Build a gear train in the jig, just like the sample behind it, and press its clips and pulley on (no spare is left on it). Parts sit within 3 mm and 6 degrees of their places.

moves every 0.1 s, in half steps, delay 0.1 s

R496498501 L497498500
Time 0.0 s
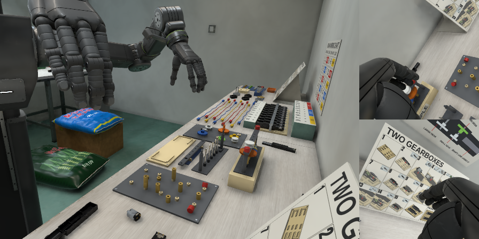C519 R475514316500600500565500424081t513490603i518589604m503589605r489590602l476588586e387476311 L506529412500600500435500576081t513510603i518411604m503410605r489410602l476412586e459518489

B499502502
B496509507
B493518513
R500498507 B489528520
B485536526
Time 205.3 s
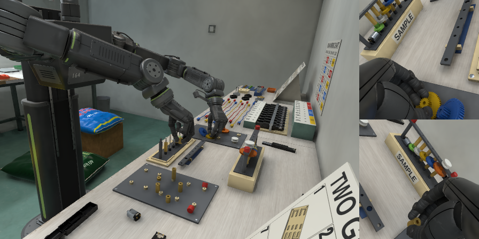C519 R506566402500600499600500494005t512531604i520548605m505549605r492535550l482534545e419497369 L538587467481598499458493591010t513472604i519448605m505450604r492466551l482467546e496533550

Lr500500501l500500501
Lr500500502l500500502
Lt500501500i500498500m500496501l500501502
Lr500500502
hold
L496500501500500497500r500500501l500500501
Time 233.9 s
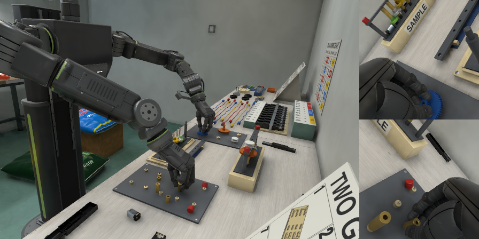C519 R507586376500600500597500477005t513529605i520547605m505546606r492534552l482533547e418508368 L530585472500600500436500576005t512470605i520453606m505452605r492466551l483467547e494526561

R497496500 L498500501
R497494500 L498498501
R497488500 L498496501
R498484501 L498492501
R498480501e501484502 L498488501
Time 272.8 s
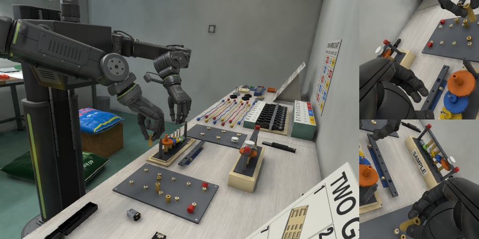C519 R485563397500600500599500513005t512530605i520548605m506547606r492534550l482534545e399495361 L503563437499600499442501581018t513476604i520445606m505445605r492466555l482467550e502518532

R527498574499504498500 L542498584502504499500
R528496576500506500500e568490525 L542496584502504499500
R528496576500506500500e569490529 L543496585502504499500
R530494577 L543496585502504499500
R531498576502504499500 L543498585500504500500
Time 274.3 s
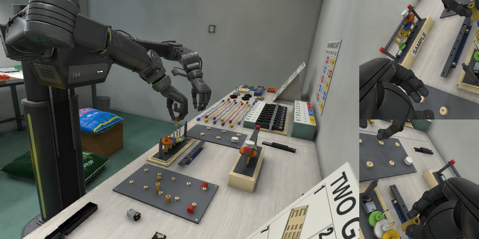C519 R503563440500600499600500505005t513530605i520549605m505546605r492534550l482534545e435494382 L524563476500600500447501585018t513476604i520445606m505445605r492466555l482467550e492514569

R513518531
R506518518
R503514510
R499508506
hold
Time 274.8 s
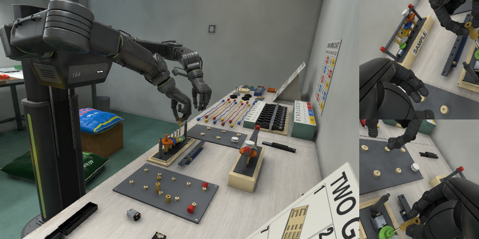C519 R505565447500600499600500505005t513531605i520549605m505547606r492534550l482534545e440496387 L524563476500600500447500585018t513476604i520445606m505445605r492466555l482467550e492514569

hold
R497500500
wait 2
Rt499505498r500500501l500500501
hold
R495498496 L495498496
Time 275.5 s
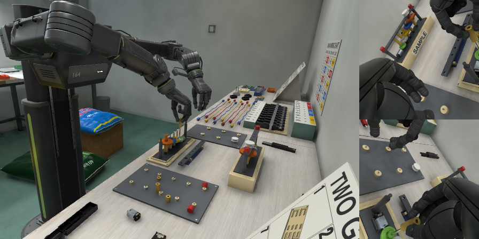C519 R506566447500600500600500505005t512531605i520549605m505547606r492534550l482534546e440497387 L524563476500600500447500585018t513476604i520445606m505445605r492466555l482467550e492514569

hold
hold
hold
hold
hold
R497500500498500494500
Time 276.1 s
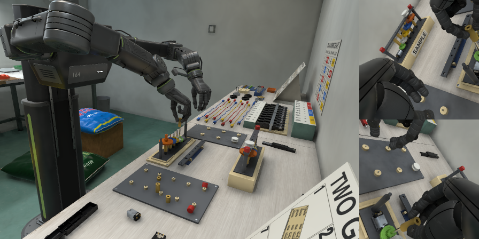C519 R505566447500600500600500505005t512531604i520549605m505547606r492534551l482534546e440497387 L523563476500600500447500585018t513476604i520445606m505445605r492466555l482467550e492514569

R497500500495500489500e501498502
R496502498495500489500
hold
R497504500t501504499
R497504500
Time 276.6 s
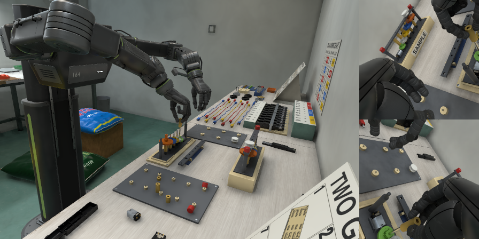C519 R505566446505600497600495505005t512531604i520549605m505547606r492534551l482534546e440497387 L523563476500600500447500585018t513476604i520445606m505445605r492466555l482467550e492514569

R497506500
R497506500
R497508500
R498510501
R499510498
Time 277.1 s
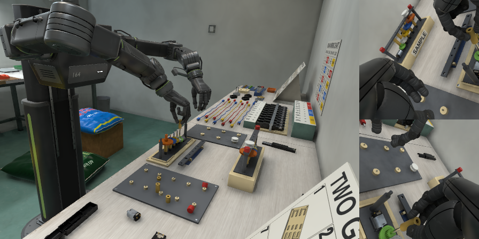C519 R505568446505600497600495505005t512530604i520549605m505547606r492534551l482534546e440497387 L523563476500600500447500585018t513476604i520445606m505445605r492466555l482467550e492514569

R499512498
R499512498
R497514500
R497514500
R496514501
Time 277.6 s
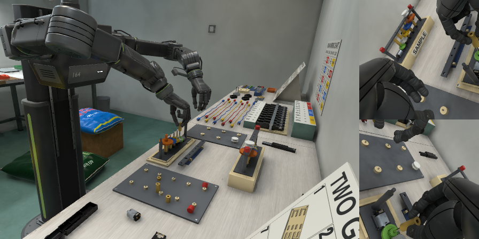C519 R505571446505600497600495505005t512530604i520549605m505547606r492534551l482534546e441499387 L523563476500600500447500585018t513476604i520445606m505445605r492466555l482467550e492514569

R497514500
R494512499
R497512500
R497512500
R497512500
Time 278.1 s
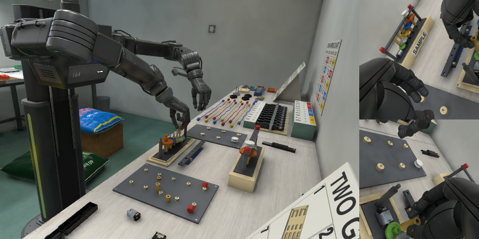C519 R505573447505600497600495505005t512531604i520549605m505547606r492534551l482534546e441501388 L523563476500600500447500585018t513476604i520445606m505445605r492466555l482467550e492514569

R497512500
hold
hold
hold
hold
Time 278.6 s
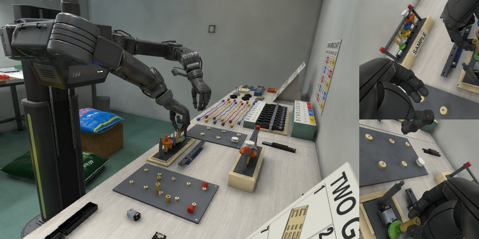C519 R505575447505600497600495505005t512530604i520549605m505547606r492534551l482534546e441503388 L523563476500600500447500585018t513476604i520445606m505445605r492466555l482467550e492514569

Rt501503499i499498499
Rt500501500i500499500m500499500
Rt500499500i500501500m500501500
Rt500499500i500501500m500502500
Rt500498500i500502500m500502500
Rt500497500i500503500m500503500
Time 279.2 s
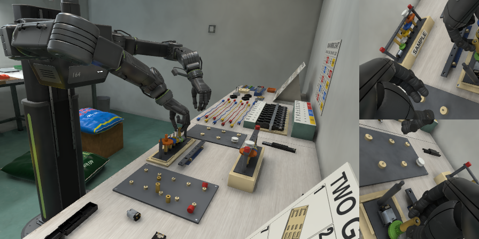C519 R505575447505600497600495505007t512529605i520550605m505548606r492534551l482534546e441503388 L523563476500600500447500585018t513476604i520445606m505445605r492466555l482467550e492514569

Rt500496500i500505500m500506500r500500501
Ri500503500r500500502l500499502
Rt501498500i500501500r500499502
Rr500499502l501499502
Rr500500502l501500502
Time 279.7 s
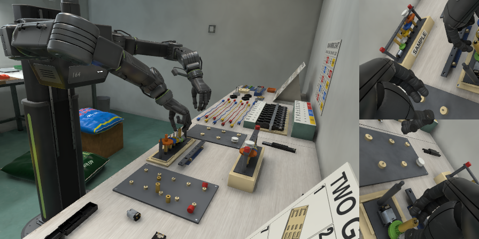C519 R505575447505600497600495505017t512525605i520554605m505554606r492534553l482533548e441503388 L523563476500600500447500585018t513476604i520445606m505445605r492466555l482467550e492514569

Rr500500502
Rl500500501
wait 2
R497494500 L499500498
R497490500 L498500497
R497480500 L498498497501500502500
R498470497 L496498495
R496458495 L496496495500500503500
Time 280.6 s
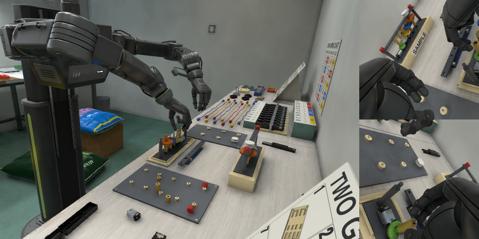C519 R505574447505600497600495505017t513525605i520554605m505555606r492534555l482533550e441502388 L524563476500600500447500585018t513476604i520445606m505445605r492466555l482467550e492514568

R496452488 L494496495
R492458469 L492494493497500502500
R486470443501500502500 L492492493497500502500
R481482420 L493492490498500504500
R477490408502500503500 L493492490498500504500
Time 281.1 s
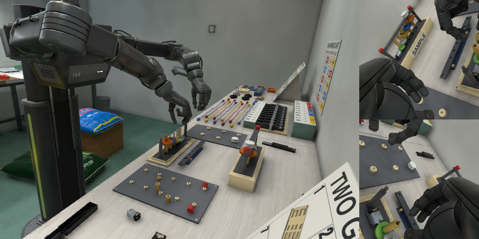C519 R505567443505600497600495505017t513525605i520554605m505555606r492534555l482533550e438497385 L523562475498600499447500585018t513476604i520445606m505445605r492466555l482467550e492514568

R475494402 L495494489
R477496401502498503500e436488450 L493494490498500504500
R478496399 L493494490498500504500
R479498401501500504500t500499500i500501500 L493494490498500504500
R479496401501500504500 L494494492498500504500
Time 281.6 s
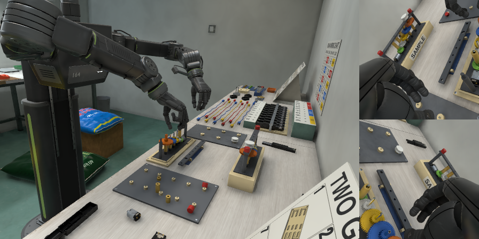C519 R501566425504600499600496506017t513525605i520554605m505555606r492534555l482533550e426495374 L522561473496600498447500585018t513476604i520445606m505445605r492466555l482467550e493514567

R479498401 L494494492
R479498401502500503500 L494494492498500504500
R478498402502500503500 L496494491498500504500
R478502402 L496494491498500504500
R478506402501498502500 L496494491497500502500
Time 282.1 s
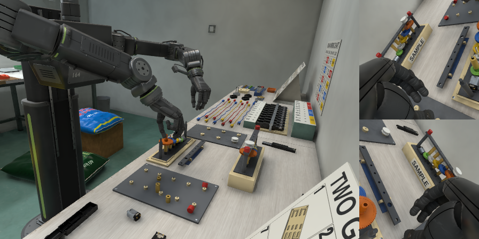C519 R497565406501600500600499506018t513524605i520555605m505555606r492534555l482533550e414494367 L521560471493600496447499585018t513476604i520445606m505445605r492466555l482467550e493514566

R478514402e457504482 L493494490497500502500
R479520404 L493494490497500502500
R480524408498498501500 L493494490498500504500
R480528413 L494494492498500504500
R483530423 L495496494498500504500
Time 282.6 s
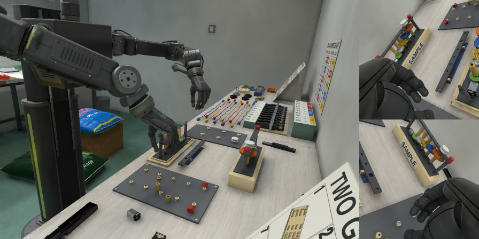C519 R494568387500600500600500507018t513524605i520555605m505555606r492534555l482533550e405495363 L520559469491599495447500585018t513476604i520445606m505445605r492466555l482467550e494514565

R488532437 L494496495498500504500
R491532454e490534493 L495496496
R496534471e496536495 L496496498
R498530484 L499496498498500501500
R498522491
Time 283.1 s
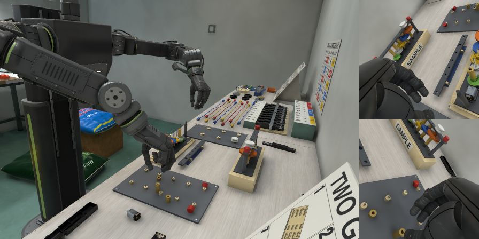C519 R492575375500600500600500508018t513524605i520555605m505555606r492534555l482533550e401500361 L520559468489599494447499585018t513476604i520445606m505445605r492466555l482467550e494514564

hold
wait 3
R498500501
hold
R500500503
hold
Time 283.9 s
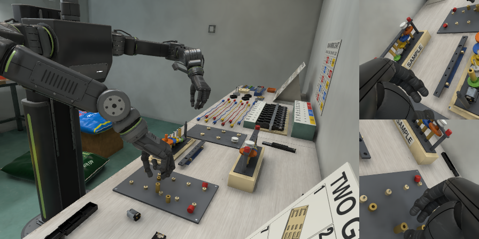C519 R492578374500600500600500508018t513524605i520555605m505555606r492534555l482533550e402502361 L520558468488599493447500585018t513476604i520445606m505445605r492466555l482467550e494514564

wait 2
R498502501
R498506501
R500512500502498499500
R500518500
R500522500
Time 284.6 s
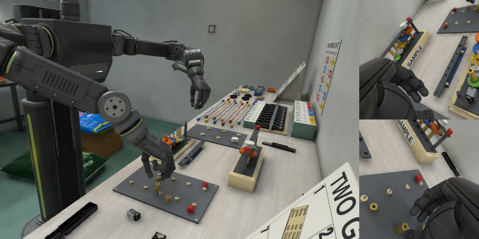C519 R492579374500600500600500508018t513524605i520555605m505555606r492534555l482533550e402503361 L520558468488599493447500585018t513476604i520445606m505445605r492466555l482467550e494514564

R500524503
R500526503
R500524503
R500522503
R500516503
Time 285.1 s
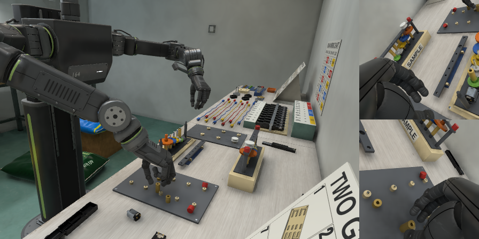C519 R492583374500600501600500509018t513524605i520555605m505555606r492534555l482533550e403505361 L520558468488599493447500585018t513476604i520445606m505445605r492466555l482467550e494514564

hold
hold
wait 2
R497498500
Rt500503500i500498500m500496499
Rt500506500i500496500m500494499
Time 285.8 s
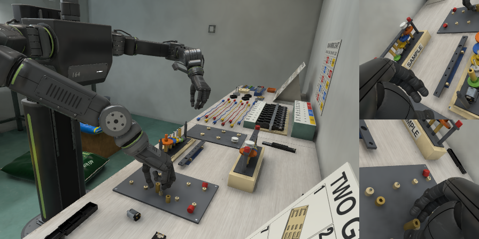C519 R493585374500600501600500509018t513524605i520555605m505555606r492534555l482533550e404506362 L520558468488599493447500585018t513476604i520445606m505445605r492466555l482467550e494514564

Ri500495500
Rt500505500i500495500m500495500
Rt500505500i500495500m500496500
Rt500501500i500495500m500498500
Rt500502499i499499500
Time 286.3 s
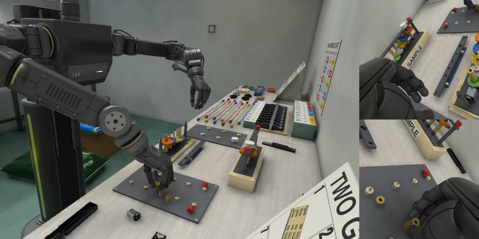C519 R493585374500600501600500509006t513530605i520549605m505548606r492534555l482533550e404506362 L520558468488599493447500585018t513476604i520445606m505445605r492466555l482467550e494514564

Rt501507498i499498499m500497499r500500499
Ri499499499r500500498l500500498
Rm500498499r500500497
Rt500505498i499497499l500500498
Rl500501498
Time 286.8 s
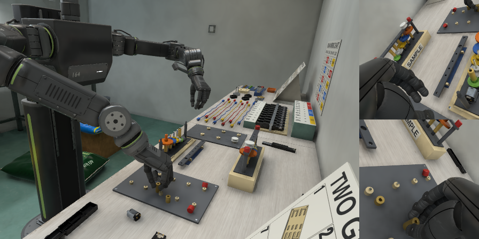C519 R493585374500600501600500509005t513531605i520549606m505547606r492534553l482533548e404506362 L520558468488599493447500585018t513476604i520445606m505445605r492466555l482467550e494514564

Rr499501499
hold
R498494501
R497490500
R497480500
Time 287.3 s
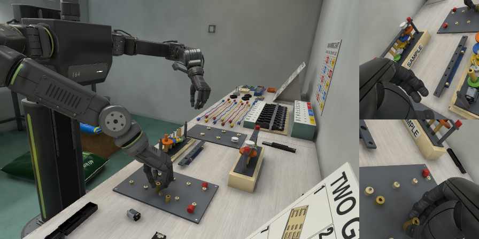C519 R493585374500600501600500509005t513531604i520549606m505548605r491534552l482534546e404506362 L520558468488599493447500585018t513476604i520445606m505445605r492466555l482467550e494514564

R498472501
R498460504
R499450508
R502448523
R507448540
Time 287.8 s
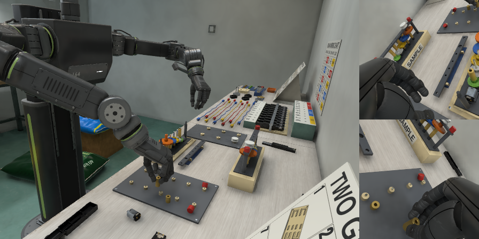C519 R492580374500600500600500509005t513531604i520549606m505548605r491534552l482534546e402504361 L520558468488599493447500585018t513476604i520445606m505445605r492466555l482467550e494514564

R509454560e519470509
R515456574498502501500
R516460583
R517460587t499505499i500497499m500497499r500500499 L498498504
R518462589t499506499l500500499
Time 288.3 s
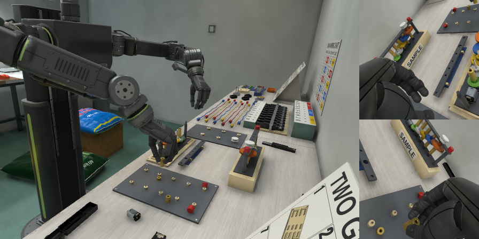C519 R495571385500600500600500508005t513531604i520549606m505548605r491534552l482534546e405499362 L520558468488599493447500585018t513476604i520445606m505445605r492466555l482467550e494514564

R517464587r500501498
R516470590t500506498m500497498
R515478591502502499500
R513486592
R514492594
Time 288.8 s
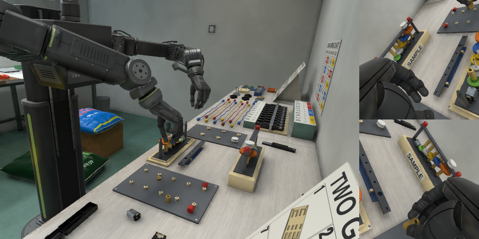C519 R498565401500600500600500507004t512531605i520548605m505547605r491535550l482534545e412495366 L520558468488599493447500585018t513476604i520445606m505445605r492466555l482467550e494514564

R513494595
R512496593500502500500e559494536
R510498594
R510500594
R510500592
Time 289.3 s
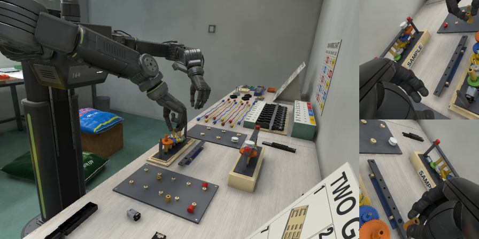C519 R501564419500600500600500506004t512531604i520548605m505547605r491535550l482534545e423495372 L520558468488599493447500585018t513476604i520445606m505445605r492466555l482467550e494514564

R511500589
R509502580
R507504570
R503512555
R501518542
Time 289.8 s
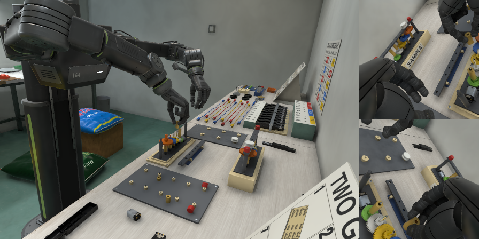C519 R503564436500600500600501506004t512531604i520548605m505547605r491535550l482534545e433495380 L520558468488599493447500585018t513476604i520445606m505445605r492466555l482467550e494514564

R497518527t501505499i499496499m500497499
R497514517
hold
hold
hold
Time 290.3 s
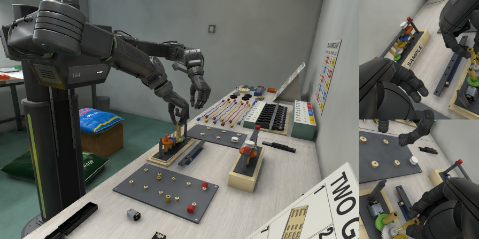C519 R503567442500600500600500506005t513530605i520548606m505547605r491535550l482534545e437497383 L520558468488599493447500585018t513476604i520445606m505445605r492466555l482467550e494514564

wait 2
R497498500500502500500
R497498500500502497500
R496498498504502495500
R495500496505500494500
R495502496
R496502498
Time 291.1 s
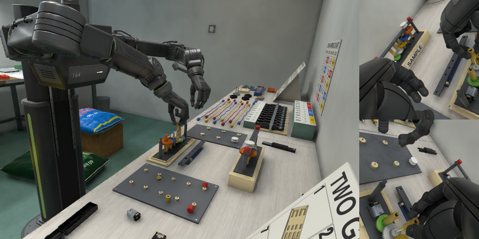C519 R503568442501600501600499505005t513530605i520548606m505547605r491535550l482534545e436498383 L520558468488599493447500585018t513476604i520445606m505445605r492466555l482467550e494514564

R497504500
R498504501t501507498m500498499
R497506500
R496508501
R496510501
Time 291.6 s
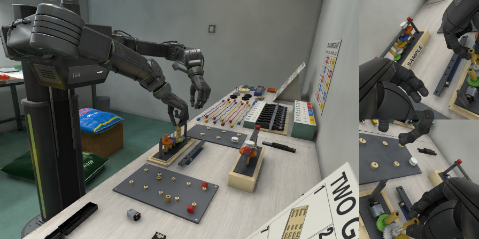C519 R503569441502600502600497505004t513531605i520548606m505547605r491535550l482534545e436499382 L520558468488599493447500585018t513476604i520445606m505445605r492466555l482467550e494514564

R497512500t501505499i499497499
R497514500t501504499m500499500
R497514500r500500501
R497512500
R497510500m500498499
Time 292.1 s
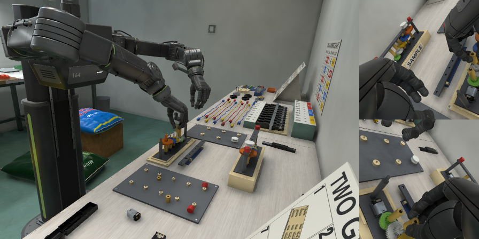C519 R503571442502600502600498505005t513530605i520548606m505548605r491535550l482534545e436501382 L520558468488599493447500585018t513476604i520445606m505445605r492466555l482467550e494514564

hold
hold
hold
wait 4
R496498498
hold
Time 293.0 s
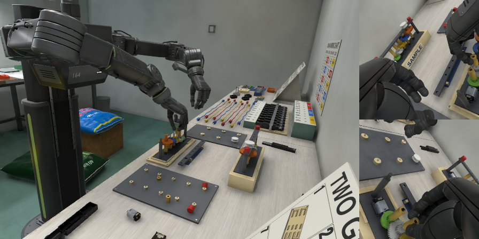C519 R503573442502600502600497505005t513531605i520548606m505547605r491535551l482534545e436502382 L520558468488599493447500585018t513476604i520445606m505445605r492466555l482467550e494514564

hold
hold
Rt500502499i500498499m500499499
Rt499500500i500499500m500499500
Rt500499500i500501500m500501500
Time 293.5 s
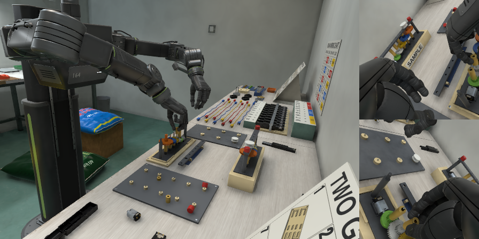C519 R503572441502600502600497505005t513531605i520549606m505547605r491535551l482534545e436502382 L520558468488599493447500585018t513476604i520445606m505445605r492466555l482467550e494514564

Rt500498500i499502500m500502500
Rt500497500i499502500m500503500
Rt500497500i500503500m500503500
Rt500495500i500505500m500505500r500500502l500500501
Ri500503500r500499503l500499503
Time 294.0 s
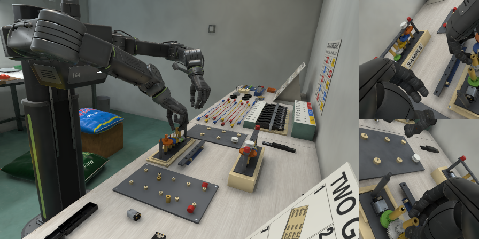C519 R503572441502600502600497505011t513527605i520552606m505550605r491535551l482534545e436502382 L520558468488599493447500585018t513476604i520445606m505445605r492466555l482467550e494514564

Rt500498500r500498503
Rr500499503l501499502
Rl501500501
Rl501500501
Ri500499499l500500501
Rl500500501
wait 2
R498494501
R498488501
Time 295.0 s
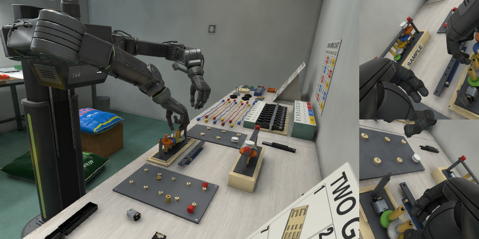C519 R503572441502600502600497505017t513524605i520554605m505554605r491534555l482533550e436502382 L520558468488599493447500585018t513476604i520445606m505445605r492466555l482467550e494514564

R497478500
R498470497
R497466485500504500500
R497468472500508500500
R496476448500512500500e476480481
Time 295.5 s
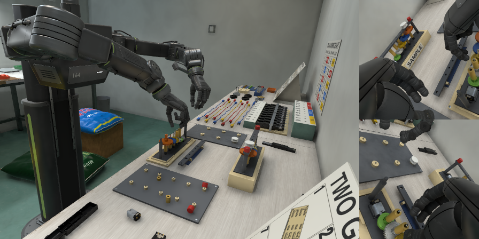C519 R503569441502600502600497505017t513524605i520554605m505554605r491534555l482533550e435499381 L520558468488599493447500585018t513476604i520445606m505445605r492466555l482467550e494514564

R497486428498518501500
R495494409498522501500
R494498400498524501500
R493498396498524501500
R491496397498526501500
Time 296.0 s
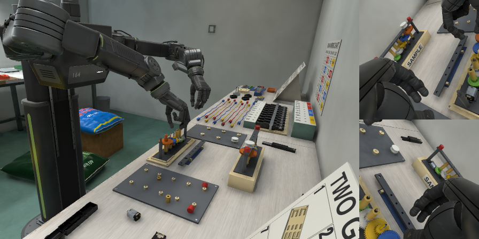C519 R503566428502600501600498494017t513524605i520554605m505554605r491534555l482533550e429497376 L520558468488599493447500585018t513476604i520445606m505445605r492466555l482467550e494514564

R493496399498526501500
R494496400500526503500i500501500
R494494400500526503500
R494494398498526501500
R494500398498528501500e470498483
